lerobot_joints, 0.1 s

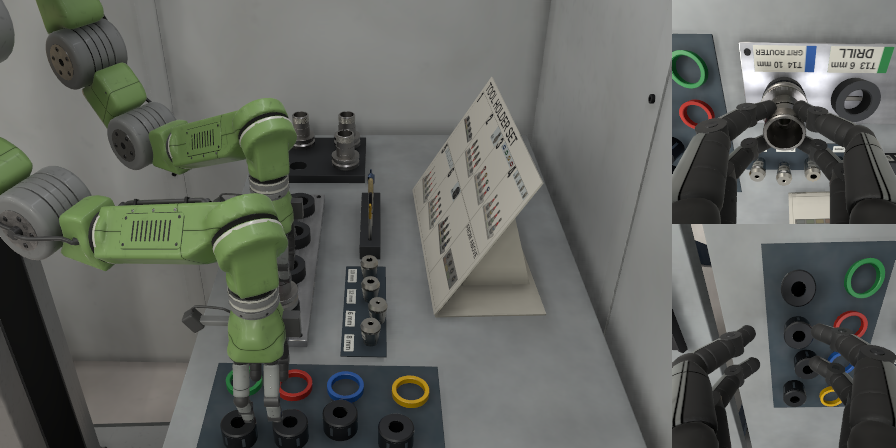R joints 24 -27 77 55 49 -132 -63, 430 -356 120, 0 0 -100, 6 100 0, 52, tips 18 -34 147, 18 34 147, -18 34 147, -18 -34 147. L joints -39 10 22 82 116 153 60, 428 -81 113, 0 0 -100, 8 100 0, 14, tips 19 16 146, 18 -15 146, -18 -16 146, -18 17 146. Torso joints 824. Base. Camera 532 -1003 812, 0 83 -55, 100 -1 -3
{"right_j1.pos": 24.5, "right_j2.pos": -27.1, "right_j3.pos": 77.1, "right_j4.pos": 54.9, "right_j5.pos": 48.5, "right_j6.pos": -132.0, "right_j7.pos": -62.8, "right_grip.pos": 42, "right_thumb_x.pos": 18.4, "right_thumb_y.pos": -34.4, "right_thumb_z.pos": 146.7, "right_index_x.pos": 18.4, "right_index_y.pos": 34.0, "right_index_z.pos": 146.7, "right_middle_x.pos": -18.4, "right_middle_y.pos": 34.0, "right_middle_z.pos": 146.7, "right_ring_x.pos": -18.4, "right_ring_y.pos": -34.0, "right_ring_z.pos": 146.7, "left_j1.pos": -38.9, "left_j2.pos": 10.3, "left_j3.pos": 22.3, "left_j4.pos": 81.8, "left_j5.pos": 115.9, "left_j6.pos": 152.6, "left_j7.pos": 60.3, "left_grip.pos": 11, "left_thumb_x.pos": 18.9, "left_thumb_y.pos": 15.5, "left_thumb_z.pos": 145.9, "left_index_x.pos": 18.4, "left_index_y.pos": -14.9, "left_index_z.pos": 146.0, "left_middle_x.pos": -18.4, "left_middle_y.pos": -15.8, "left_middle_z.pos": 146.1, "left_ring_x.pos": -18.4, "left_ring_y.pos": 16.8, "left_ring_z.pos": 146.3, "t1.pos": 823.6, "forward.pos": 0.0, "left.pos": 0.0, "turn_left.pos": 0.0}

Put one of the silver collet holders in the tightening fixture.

{"right_j1.pos": 24.5, "right_j2.pos": -27.1, "right_j3.pos": 77.0, "right_j4.pos": 54.9, "right_j5.pos": 48.5, "right_j6.pos": -131.9, "right_j7.pos": -62.9, "right_grip.pos": 42, "right_thumb_x.pos": 18.4, "right_thumb_y.pos": -34.7, "right_thumb_z.pos": 146.4, "right_index_x.pos": 18.4, "right_index_y.pos": 34.4, "right_index_z.pos": 146.9, "right_middle_x.pos": -18.4, "right_middle_y.pos": 34.4, "right_middle_z.pos": 146.9, "right_ring_x.pos": -18.4, "right_ring_y.pos": -34.4, "right_ring_z.pos": 147.0, "left_j1.pos": -38.9, "left_j2.pos": 10.9, "left_j3.pos": 20.6, "left_j4.pos": 82.4, "left_j5.pos": 117.6, "left_j6.pos": 150.5, "left_j7.pos": 62.1, "left_grip.pos": 0, "left_thumb_x.pos": 18.0, "left_thumb_y.pos": 6.4, "left_thumb_z.pos": 142.0, "left_index_x.pos": 19.4, "left_index_y.pos": -0.4, "left_index_z.pos": 140.0, "left_middle_x.pos": -17.4, "left_middle_y.pos": 0.1, "left_middle_z.pos": 139.1, "left_ring_x.pos": -17.4, "left_ring_y.pos": -0.2, "left_ring_z.pos": 138.8, "t1.pos": 823.9, "forward.pos": 0.1, "left.pos": -0.1, "turn_left.pos": 0.0}
